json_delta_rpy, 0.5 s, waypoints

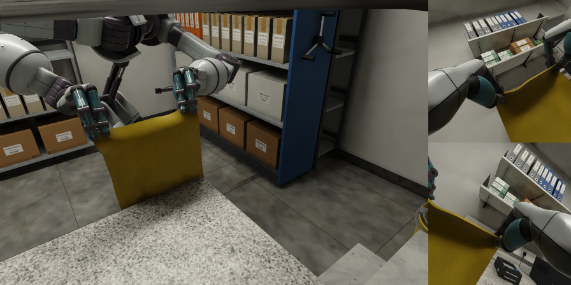R 318 -785 1071, 59 -60 -54, 38 -38 84, 0, tips 22 46 154, 31 64 155, 4 66 156. L 475 -628 1071, 30 -83 -47, -17 44 -88, 0, tips 22 -46 155, 32 -63 155, 6 -66 156. Camera 670 -1273 1339, -17 86 -48, 98 18 -3

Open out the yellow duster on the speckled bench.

{"right": {"position": {"x": 32.2, "y": -23.1, "z": -9.3}, "thumb": {"thumb_x": 3.8, "thumb_y": 32.4, "thumb_z": -13.3}, "index": {"index_x": -3.1, "index_y": -23.8, "index_z": -10.4}, "middle": {"middle_x": 1.9, "middle_y": -13.5, "middle_z": -6.9}}, "left": {"position": {"x": 32.3, "y": -23.4, "z": -19.0}, "thumb": {"thumb_x": 3.2, "thumb_y": -36.3, "thumb_z": -15.0}, "index": {"index_x": -3.9, "index_y": 22.6, "index_z": -10.1}, "middle": {"middle_x": 0.2, "middle_y": 13.8, "middle_z": -6.7}}}
